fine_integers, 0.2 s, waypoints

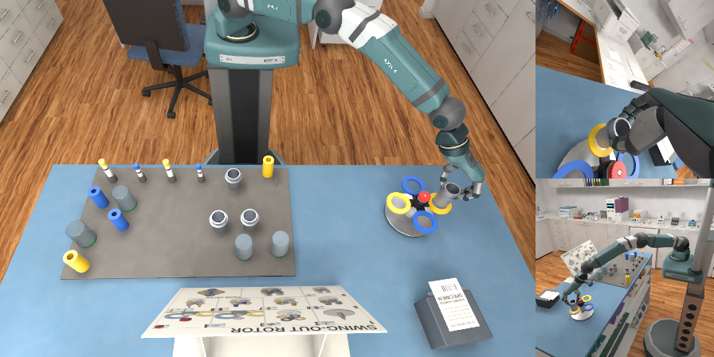R 585 593 156, 4 1 -100, 66 75 3, 34, tips 15 23 124, 21 71 125, 4 72 125. Base. Camera 1039 51 862, -56 5 -83, 2 100 4
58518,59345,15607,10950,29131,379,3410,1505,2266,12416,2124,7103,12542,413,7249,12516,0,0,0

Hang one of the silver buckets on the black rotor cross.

58725,59242,15100,10964,29113,376,1935,1605,3744,12109,2097,6063,12316,432,6828,12405,-5,0,11
